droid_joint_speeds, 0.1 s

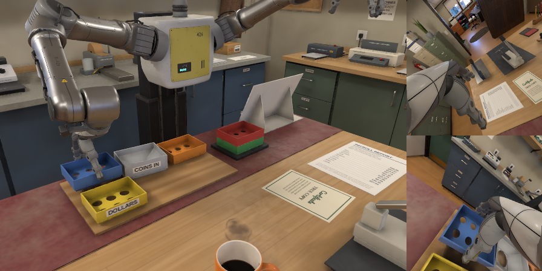R joints 92 90 -123 74 -66 98 -7, 424 -613 66, 0 0 -100, -100 5 0, 95, tips 9 -9 133, 25 103 136, 7 103 135, -11 104 131. L joints 112 38 -64 48 -102 89 -146, 750 60 453, 0 0 -100, -100 0 0, 104, tips 9 10 133, 25 -112 135, 6 -113 135, -11 -113 131. Torso joints 700. Camera 1186 -882 505, -68 61 -42, 67 75 1

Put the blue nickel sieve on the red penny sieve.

[0.34, 0.08, 0.19, 0.22, -0.03, 0.43, 0.30, 0.23, -0.002, 0.011, 0.002, 0.000, 0.000, 0.000, 0.000, 0.000, 0.000, 0.000, 0.000, 0.000, 0.00, -0.01, 0.00, -0.03, 0.00, -0.01, -0.02, 0.00, 0.000, 0.000, 0.000, 0.000, 0.000, 0.000, 0.000, 0.000, 0.000, 0.000, 0.000, 0.000, -0.001]
